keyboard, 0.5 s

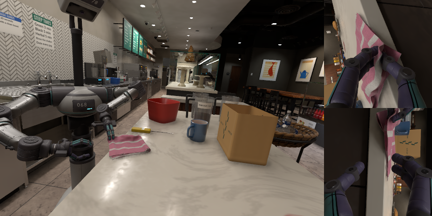R -259 305 518, 87 21 44, 19 -98 9, 32, tips 0 -22 96, 8 21 97, -8 21 97. L -200 290 603, 46 47 -75, -24 88 41, 0, tips 0 5 98, 8 -3 99, -8 -4 98. Camera 1176, 2 22 97, 100 -8 0

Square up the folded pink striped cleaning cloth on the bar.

R> d33 r14 s18 k1 e3 j2 x15 thumb 0 11 -2 index 0 -8 -1 middle 0 -9 -1 L> d13 r32 s7 i3 q1 j2 thumb 0 -8 -5 index 0 6 -4 middle 0 6 -4
